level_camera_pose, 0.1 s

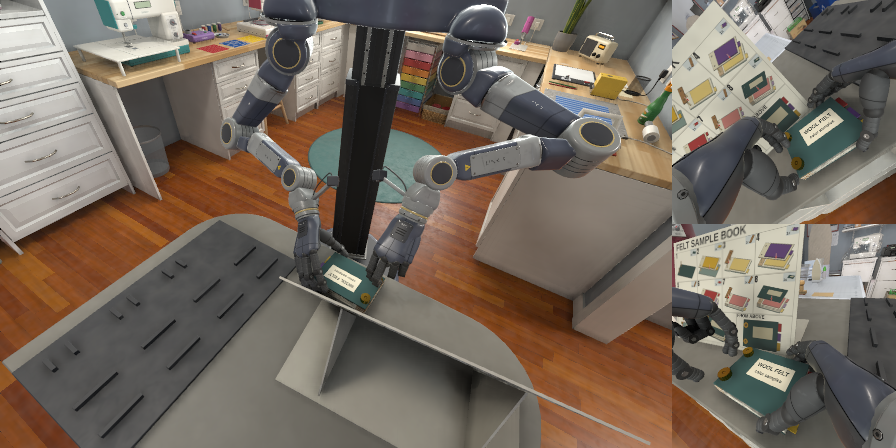R 37 571 447, 62 72 -31, -38 -7 -92, 96, tips 21 -8 124, 21 112 120, 1 103 124, -14 114 117, -29 111 98. L 140 527 416, 0 100 0, 57 0 82, 40, tips 15 -19 124, 23 -74 125, 6 -74 125, -10 -40 66, -22 -39 60. Base. Camera 597, 5 69 73, 100 -7 0
R509643362562572469462493408096t500500500i500500500m500500500r500500500l500500500 L535632354500600500557500582040t500500500i500500500m500500500r500500500l500500500 B500500500

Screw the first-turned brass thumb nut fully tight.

R509643362562572469463493408096t494487494i500502499m503512497r501502499l500502498 L535627354500600500557500582040t500501500i500501500r500500499l501500500
